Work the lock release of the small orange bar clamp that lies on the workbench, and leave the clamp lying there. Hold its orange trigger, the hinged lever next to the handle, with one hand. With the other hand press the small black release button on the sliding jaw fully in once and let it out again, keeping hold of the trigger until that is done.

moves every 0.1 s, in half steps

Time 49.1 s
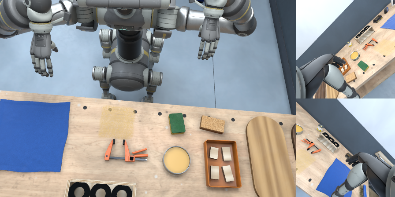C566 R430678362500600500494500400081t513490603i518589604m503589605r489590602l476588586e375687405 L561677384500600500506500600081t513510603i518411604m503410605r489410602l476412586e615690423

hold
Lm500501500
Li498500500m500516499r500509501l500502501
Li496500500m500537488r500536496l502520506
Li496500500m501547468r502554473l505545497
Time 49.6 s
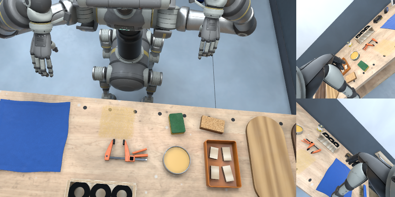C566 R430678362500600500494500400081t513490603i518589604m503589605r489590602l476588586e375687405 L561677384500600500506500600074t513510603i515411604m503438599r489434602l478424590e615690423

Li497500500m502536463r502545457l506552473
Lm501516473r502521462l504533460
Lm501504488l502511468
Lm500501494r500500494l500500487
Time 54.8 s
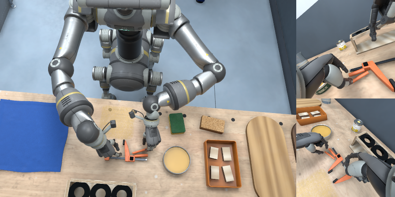C566 R481737306512586549537542417000t527565579i524592602m504534553r492531550l481532546e429706370 L514755307481595476469517594009t513476605i513446606m505463562r492466556l482467550e585715379

hold
hold
R506504500 L498508499
R515508499 L498520499
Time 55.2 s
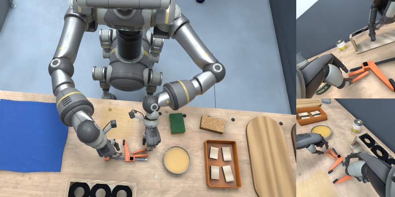C566 R481737306512586549537542417000t527565579i524592602m504534553r492531550l481532546e429706370 L514755307481595476469517594009t513476605i513446606m505463562r492466556l482467550e585716379

R529516497 L500530500
R535522495 L501532498498502499500
R537526496 L500528500
R533530497 L500524500
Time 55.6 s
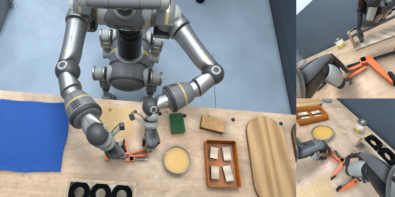C566 R489743305512586549537542417000t527565579i524592602m504534553r492531550l481532546e435707370 L514762306481595476470518594009t513476605i513446606m505463562r492466556l482467550e585719379

R526532498 L500518500
R513528498 L500514500
R506518500
hold
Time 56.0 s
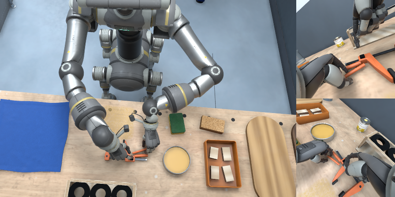C566 R492748305512586549537542417000t527565579i524592602m504534553r492531550l481532546e438710369 L514764306481595476470518594009t513476605i513446606m505463562r492466556l482467550e585721379

L500500500
hold
Lt500498500i500501500
R500506500 Lt500495500i501504500
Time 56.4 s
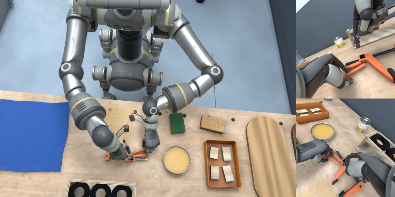C566 R492748305512586549537542417000t527565579i524592602m504534553r492531550l481532546e438710369 L514764306481595476470518594008t513475605i513446606m505463562r492466556l482467550e585721379

R500514500 Lt500494500i501506500
R499520497 L501500498t500494500
R499520497 L499500496t500494500i500506500
R500514500 Lt500498499i500503499
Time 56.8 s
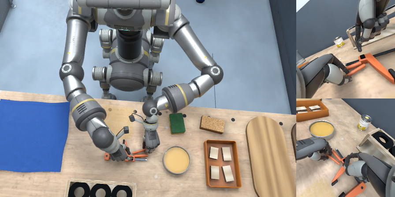C566 R492752305512586549537542417000t527565579i524592602m504534553r492531550l481532546e438712369 L514764306481595476470518594000t513470605i513451606m505463562r492466556l482467550e585721379

R500508500 Lt500494498i500506498m500500499r500500499l500500499
R500504500 Lt501492497i502508497m500500497r500500497l500500498
Li501508497
Lt501491497m500500497l501500498
Li501508497m500500497r500500498l501500498
